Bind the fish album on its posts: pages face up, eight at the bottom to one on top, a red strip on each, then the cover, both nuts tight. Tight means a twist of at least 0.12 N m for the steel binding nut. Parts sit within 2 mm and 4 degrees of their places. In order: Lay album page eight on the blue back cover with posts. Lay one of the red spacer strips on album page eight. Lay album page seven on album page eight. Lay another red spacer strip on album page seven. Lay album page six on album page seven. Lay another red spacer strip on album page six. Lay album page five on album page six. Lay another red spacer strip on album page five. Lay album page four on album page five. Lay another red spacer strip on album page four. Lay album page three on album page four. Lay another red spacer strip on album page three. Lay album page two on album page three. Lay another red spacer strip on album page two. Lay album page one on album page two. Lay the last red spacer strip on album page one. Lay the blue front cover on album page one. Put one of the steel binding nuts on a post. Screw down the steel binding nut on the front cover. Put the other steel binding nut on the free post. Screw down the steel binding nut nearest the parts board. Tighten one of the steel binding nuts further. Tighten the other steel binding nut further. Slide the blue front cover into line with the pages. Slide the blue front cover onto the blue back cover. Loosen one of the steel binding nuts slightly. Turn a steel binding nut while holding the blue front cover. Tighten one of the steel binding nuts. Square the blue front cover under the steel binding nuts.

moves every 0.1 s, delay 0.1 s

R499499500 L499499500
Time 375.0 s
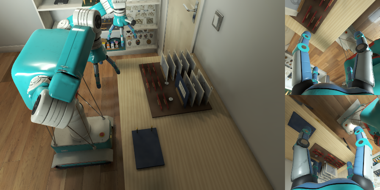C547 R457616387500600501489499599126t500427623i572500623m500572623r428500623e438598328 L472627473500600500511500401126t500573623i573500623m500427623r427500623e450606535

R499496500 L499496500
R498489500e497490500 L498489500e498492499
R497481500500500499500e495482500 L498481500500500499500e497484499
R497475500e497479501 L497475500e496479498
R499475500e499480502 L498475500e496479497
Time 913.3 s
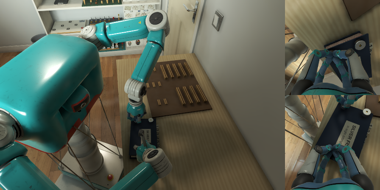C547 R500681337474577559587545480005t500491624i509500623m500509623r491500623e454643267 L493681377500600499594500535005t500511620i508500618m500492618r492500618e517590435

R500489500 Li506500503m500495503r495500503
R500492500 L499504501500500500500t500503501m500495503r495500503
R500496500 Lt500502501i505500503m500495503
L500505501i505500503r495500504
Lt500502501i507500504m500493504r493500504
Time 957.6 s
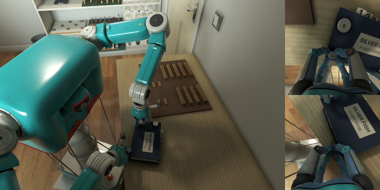C547 R483687337530577557537545419005t500491624i509500623m500509623r491500623e424654249 L498683374501600499581499442021t500517623i517500623m500483623r484500623e517591433

L500499500500501500500t500497499i495500498m500504499r504500498
L499499500500506500500t500493497i489500495m500510496r510500495
L499499500500511500500t500490495i483500491m500515492r516500492
L499499500500514500500t500489495i482500491m500516492r517500492
L500499500500514500500e499498498
L500499501500514500500
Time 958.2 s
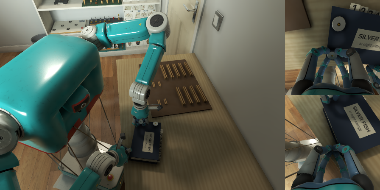C547 R483687337530577557537545419005t500491624i509500623m500509623r491500623e424654249 L498683374501600499571499429020t500517623i517500623m500484622r484500622e517591433

L500499500500513499500m501515492
L500499500500508500500m501515492
L499499500500503500500
hold
hold
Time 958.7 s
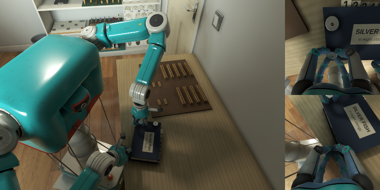C547 R483687337530577557537545419005t500491624i509500623m500509623r491500623e424654249 L498683374501600499560499420019t500516623i517500623m500484622r484500623e517591433

L499499500500509500500
L499499500500517500500
L500499500500512500500
hold
hold
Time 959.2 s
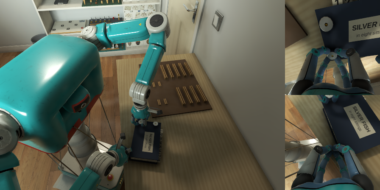C547 R483687337530577557537545419005t500491624i509500623m500509623r491500623e424654249 L498683374501600499547499412020t500516623i517500623m500484622r484500623e517591433

L499499500500501500500t500492497i487500494m501512495r512500494
L499498500t500497499i495500498m500504498r504500498
Lt500501500i501500500m500499500r499500500
Lt500502500i502500500m500498500r498500500
Lt500503500i503500500m500497500r497500500
Lt500504500i503500500m500496500r496500500
Lt500508500i508500500m500491500r491500500
Lm500493500
hold
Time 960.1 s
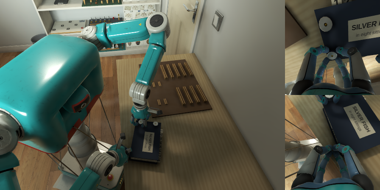C547 R483687337530577557537545419005t500491624i509500623m500509623r491500623e424654249 L498683373501600499546499411031t500523624i522500623m500478623r479500623e517591433

Lt500502500
L500497501
L500492501m500499501
L499487500
L499488500m500499500r499500500
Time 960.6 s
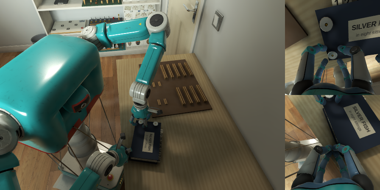C547 R483687337530577557537545419005t500491624i509500623m500509623r491500623e424654249 L498682374501600499546499411041t500527624i528500623m500473623r473500623e517591434

L499492500
hold
L499497500
hold
hold
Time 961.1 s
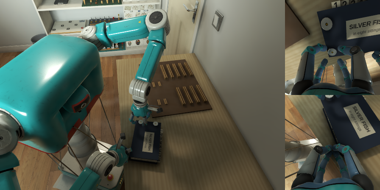C547 R483687337530577557537545419005t500491624i509500623m500509623r491500623e424654249 L498679374501600499546499411042t500527624i528500623m500472623r472500623e516589435

R494498501 L501492504500494500500
R489497501 L502484509500487500500
R491489501 L504472515500478500500e494479520
R496479500 L506463520500471500500t500504500i504500500m500496500r496500500e491473528
R499468500 L506460523500474500500t500512500i512500500m500488500r488500500e489474533
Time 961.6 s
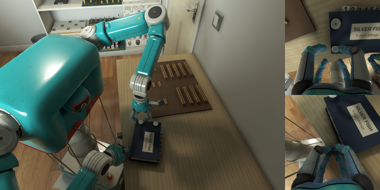C547 R480686337530577557537545419005t500491624i509500623m500509623r491500623e423653248 L499672377501600499562499422042t500527624i528500623m500472623r472500623e515584440

R499463499 L506462521500482500500t500520500i520500500m500480500r480500500e488479532
R497465493 L504472515500491500500t500525500i525500500m500475500r475500500e491487522
R495469486t500496499i504500500m500504500r496500500 L501483508t500524500i528500500m500473500r473500500e495493513
R493468479t500488499i512500500m500512500r488500500 L500492503t500524500i525500500m500476501r476500501e498497505
R491466475t500482500i520500500m500520500r480500500 Li519500499m500481499r481500499
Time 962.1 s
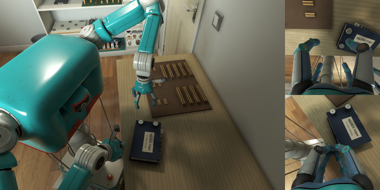C547 R478668334531576557537545419006t500490623i509500623m500510623r490500623e425643244 L502656386501600499582498443095t500555624i554500624m500446624r446500624e510574454

R492471478t500479500i526500500m500525500r475500500
R494479485t500474500i528500500m500528500r472500500 Lt500505499
R497489493t500471500i529500500m500529500r471500500 Lt500503499
R499496498t500471500i529500500m500529500r471500500 Lt500501499
Rt500472500i529500500m500529500r471500500
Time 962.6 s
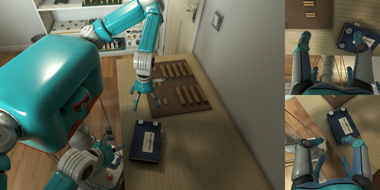C547 R475656325531576557537545419073t500456624i543500624m500543624r457500624e418632237 L502656387501600499582499443126t500573623i573500623m500428623r428500623e510574454

Rt500482500i521500499m500521499r479500499
hold
Rt500495499
Rt500497499
Rt500499500
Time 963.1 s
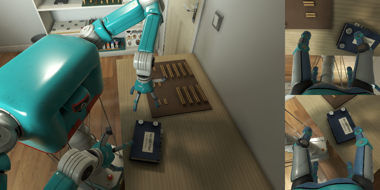C547 R475656325530576557537545419126t500428624i572500623m500572623r428500623e418632237 L502656387501600499582499443126t500572623i573500623m500428623r428500623e510574454

Rt500501500
Rt500501500
hold
hold
hold
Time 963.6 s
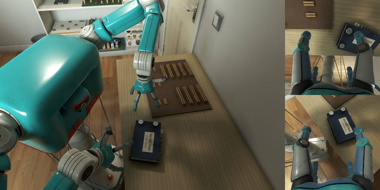C547 R475656325530576557537545419126t500427623i572500623m500572623r428500623e418632237 L502656387501600499582499443126t500572623i573500623m500428623r428500623e510574454

hold
hold
hold
hold
hold
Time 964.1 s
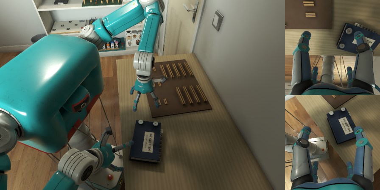C547 R475656325530576557537545419126t500427623i572500623m500572623r428500623e418632237 L502656387501600499582499443126t500572623i573500623m500428623r428500623e510574454

done
